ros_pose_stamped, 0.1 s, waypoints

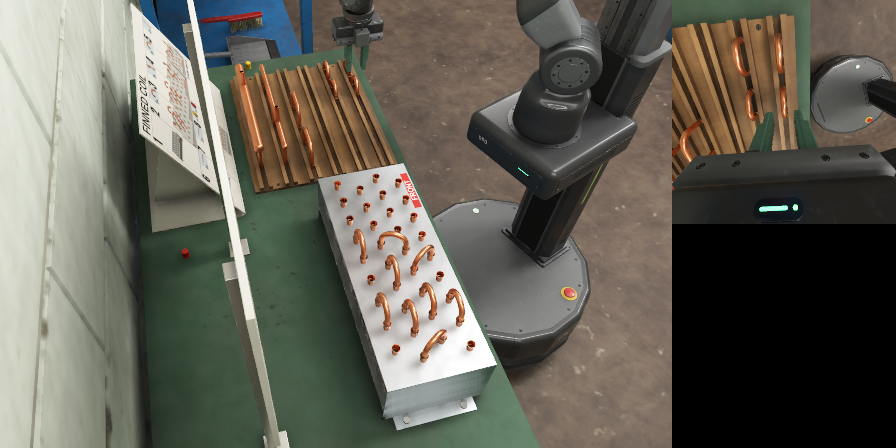R 311 -388 82, 0 0 -100, -93 35 0, 26. Base. Camera 1034 532 926, -37 -50 -78, -81 58 1
pose: {position: {x: 0.3106, y: -0.3877, z: 0.0817}, orientation: {x: -0.568, y: 0.823, z: 0.001, w: 0.003}}
gripper: {position: 0.0256}
base: {forward: 0.0000, left: 0.0000, turn_left: 0.000}

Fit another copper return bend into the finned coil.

pose: {position: {x: 0.3086, y: -0.3896, z: 0.0674}, orientation: {x: -0.570, y: 0.822, z: 0.001, w: 0.000}}
base: {forward: 0.0002, left: 0.0006, turn_left: 0.000}
